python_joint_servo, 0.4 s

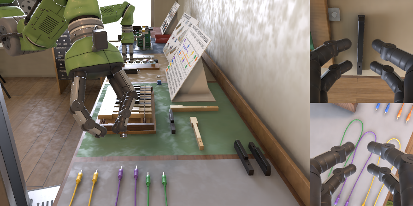R joints 61 -27 89 58 135 109 -108, 287 -650 261, 9 -52 -85, -99 -17 0, 17, tips 19 -16 147, 18 16 146, -18 16 146, -18 -16 147. L joints 22 -2 67 30 141 118 -166, 516 373 82, -1 -1 -100, -24 -97 1, 27, tips 18 22 146, 18 -22 147, -18 -21 147, -18 21 146. Torso joints 762. Base. Camera 250 -1051 486, 25 87 -42, 96 -28 0
right.servo_j([1.058, -0.478, 1.560, 1.017, 2.353, 1.905, -1.888])
right.gripper.move(0.017)
right.move_thumb(0.019, -0.016, 0.147)
right.move_index(0.018, 0.016, 0.146)
right.move_middle(-0.018, 0.016, 0.146)
right.move_ring(-0.018, -0.016, 0.147)
left.servo_j([0.387, -0.030, 1.164, 0.530, 2.454, 2.054, -2.893])
left.gripper.move(0.027)
left.move_thumb(0.018, 0.022, 0.146)
left.move_index(0.018, -0.022, 0.147)
left.move_middle(-0.018, -0.021, 0.147)
left.move_ring(-0.018, 0.021, 0.146)
torso.move(0.762)
base.move(0.000, 0.000, 0.000)

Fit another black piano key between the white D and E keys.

right.servo_j([1.058, -0.479, 1.560, 1.019, 2.352, 1.904, -1.888])
right.move_thumb(0.019, -0.017, 0.147)
right.move_index(0.018, 0.016, 0.147)
right.move_ring(-0.018, -0.016, 0.146)
left.servo_j([0.391, -0.013, 1.123, 0.528, 2.473, 2.008, -2.897])
left.move_index(0.018, -0.022, 0.146)
left.move_middle(-0.018, -0.022, 0.147)
